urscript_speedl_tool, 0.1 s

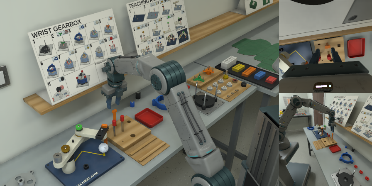R -124 827 1208, -11 99 12, 75 0 66, 39. Base. Camera 989, 0 54 84, 100 0 0

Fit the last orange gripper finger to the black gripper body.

speedl(in_tool([0.006, 0.003, 0.010, 0.00, 0.00, 0.00]), a=5)
rq_move(165)
set_base([0.000, 0.000, 0.00])
